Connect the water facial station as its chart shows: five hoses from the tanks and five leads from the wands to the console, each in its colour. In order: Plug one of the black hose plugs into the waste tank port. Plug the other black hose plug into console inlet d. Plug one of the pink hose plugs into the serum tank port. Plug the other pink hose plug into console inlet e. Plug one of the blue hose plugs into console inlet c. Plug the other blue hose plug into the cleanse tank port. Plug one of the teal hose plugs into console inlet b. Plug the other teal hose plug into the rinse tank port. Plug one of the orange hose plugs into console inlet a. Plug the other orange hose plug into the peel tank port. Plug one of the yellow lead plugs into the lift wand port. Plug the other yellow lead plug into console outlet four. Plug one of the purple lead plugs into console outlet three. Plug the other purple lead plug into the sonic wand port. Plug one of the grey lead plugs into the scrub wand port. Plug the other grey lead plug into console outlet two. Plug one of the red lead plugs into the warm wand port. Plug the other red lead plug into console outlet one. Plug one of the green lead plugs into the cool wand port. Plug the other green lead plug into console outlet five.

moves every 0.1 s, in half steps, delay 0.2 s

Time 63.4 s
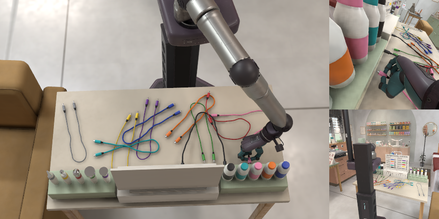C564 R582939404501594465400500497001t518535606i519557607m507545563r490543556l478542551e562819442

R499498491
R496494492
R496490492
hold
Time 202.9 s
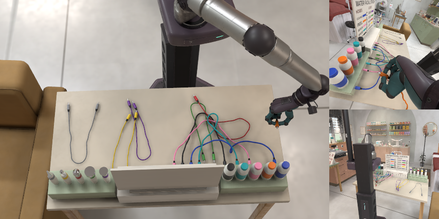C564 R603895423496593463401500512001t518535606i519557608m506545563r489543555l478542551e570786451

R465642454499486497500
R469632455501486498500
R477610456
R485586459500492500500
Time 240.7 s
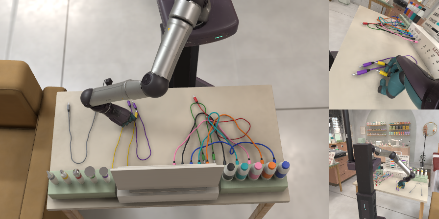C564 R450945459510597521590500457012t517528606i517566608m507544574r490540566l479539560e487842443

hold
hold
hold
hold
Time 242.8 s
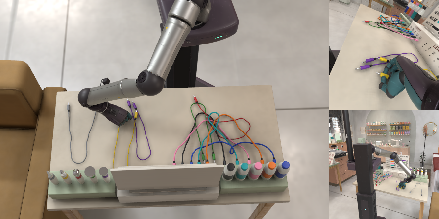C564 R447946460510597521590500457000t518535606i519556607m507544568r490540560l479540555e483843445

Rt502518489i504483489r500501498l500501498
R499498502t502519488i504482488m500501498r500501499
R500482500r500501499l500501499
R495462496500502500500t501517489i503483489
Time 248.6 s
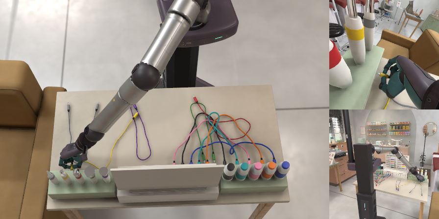C564 R397938396499593463400501505001t518535606i520556607m507546562r490543555l477542551e479826442

Rt502514492i502487492l501500500
Rt503516491i503485491
Rt503518489i504484489
Rt503520488i504482488
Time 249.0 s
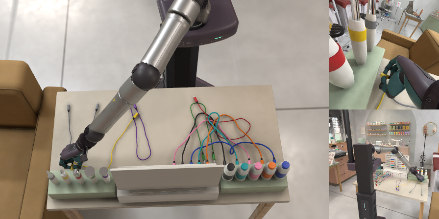C564 R397938396499593463400501505000t517535606i519556607m507546562r490543556l478542551e480826442

hold
hold
R501496496
R501496492
R501494490
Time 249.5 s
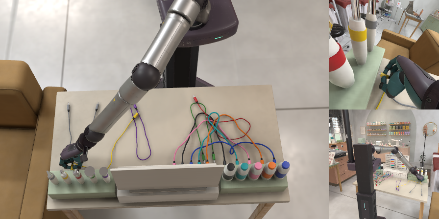C564 R397938396499593463400501505000t517536606i519556608m507546562r490543556l478542551e480826442

R502494488
R502494488
R503494484
R504494482
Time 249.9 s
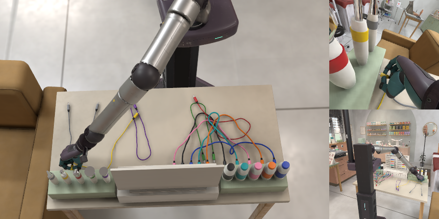C564 R397938395499593464400501505000t517536606i519556608m507546562r490543556l478542551e479826442

R505494480
R505494479
R506494477
R505494479
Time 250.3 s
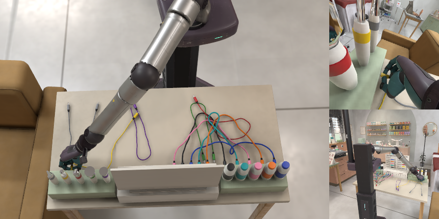C564 R397938394499593464400501505000t516536606i519556608m507546562r490543556l478542551e479826443

hold
R504494489
R504494495
R504496501
R502496505
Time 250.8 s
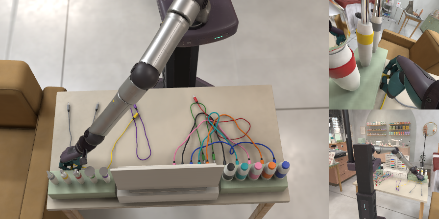C564 R397938393499593464400501505000t515536606i519556608m507546562r490543556l478542551e479827443

R502496507
hold
hold
Rt505517489i504483489
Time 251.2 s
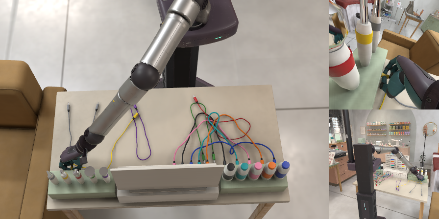C564 R397938393499593463400501505000t517536606i519556608m507546562r490543556l478542551e479826443

Rt502508496i502492496
Rt499500500i500501500
Rt499498500i499502500
Rt499496500i499504500
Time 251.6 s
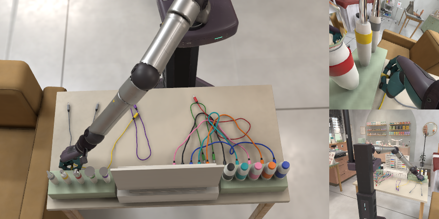C564 R397937393499593463400501504000t518535606i519556608m507546562r490543556l478542551e479826442

Rt500491501i499509499m500499504r500499502l500499501
Ri499509499m500498507r500500504l501498505
Rt500497500i499505500m500498507r500499504l500499504
Rt501500499m499500506r500497504l500499503
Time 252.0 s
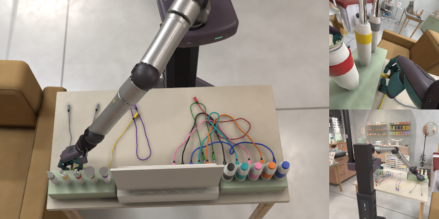C564 R397937393499593463400501504011t517528607i518564608m507545565r490542557l478541551e479826442

R502486505m499500505r500498504l501498503
R501468509r500499505
R501446526500498500500m500500502r500501503l501499502
R504436548500494500500r500500502l500500501
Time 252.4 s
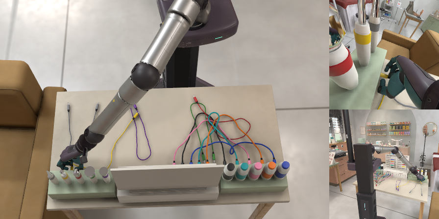C564 R397936394499593463400501505013t517527606i517567608m506543573r490540563l479538557e479826442

R518440564500478500500r500500501l500501501e521432484
R535450568500458500500
R553464561500440500500l500501501
R559472555500432500500
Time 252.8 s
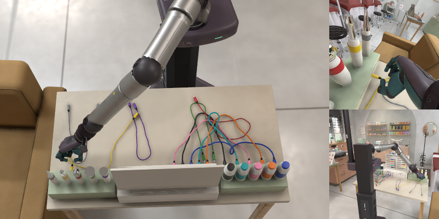C564 R399927401501593463400500497013t518527606i517567608m506543574r490540566l479539558e481815441

R561476549498430499500
R559476549498430499500
R559478549499430497500
R560480547501428498500
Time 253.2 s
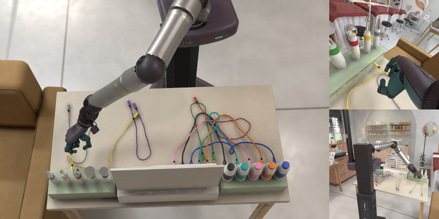C564 R409922410515593467409500459013t518527606i517567608m506543574r490540566l478539559e484810439

R560484547500428500500
R560490547498428499500
R561496545499428497500e482518509
R561500545499428497500e485524507
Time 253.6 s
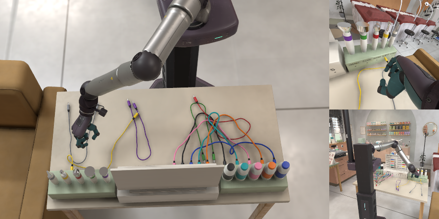C564 R419919418527593476433500425013t518527606i517567608m506543574r490540566l478539559e481808441

R561504545501428498500e490526505
R560508547500430500500e488532504
R560512547500430500500e492532504
R560516547499428497500e499536502
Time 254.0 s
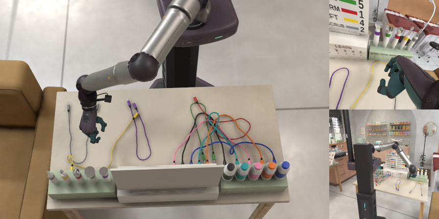C564 R430919426535593490470501405013t518527606i517567608m506543574r490540566l478539559e478811442

R561520545501428498500
R561524543501428498500
R563528544500430500500
R563530544498430499500
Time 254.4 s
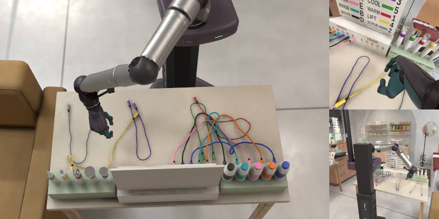C564 R440922435537593505512501401013t518527606i517567608m506543574r490540566l478539559e478817442

R562532545501430498500
R562532545501430498500
R561532543501432498500
R557530542500436500500
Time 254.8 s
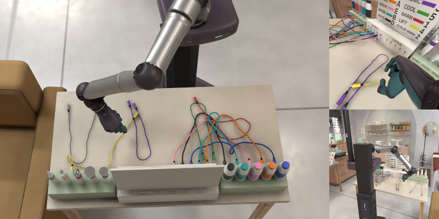C564 R451927443532593520551501414013t518527606i517567608m506543574r490540566l478539559e482824441

R547524536500448500500
R537518528500462500500
R521510518501476498500
hold
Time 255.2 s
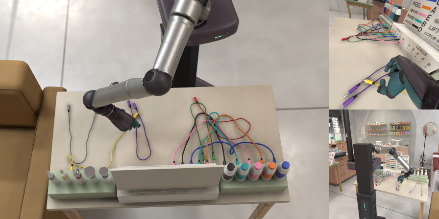C564 R460932449523593529578501438013t518527606i517567608m506543574r490540566l478539559e490830439

R503500503500496500500
hold
R502498501
hold
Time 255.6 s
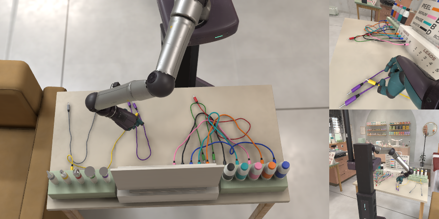C564 R461934451521593531583500444013t518527606i517567608m506543574r490540566l478539559e492832438

R502500505
R501506515494500504500
R501516528489500507500
R502526543483502511500
R500536547480502514500
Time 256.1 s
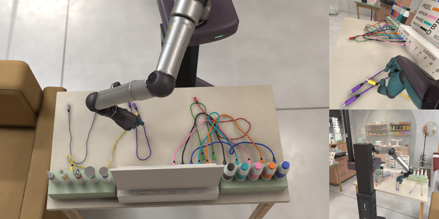C564 R461934451520593531583501444013t518527606i517567608m506543574r490540566l478539559e492832438

R500542540483502511500
R501542526e493528508
R502536513496500505500e495528507
R501524504e499520504
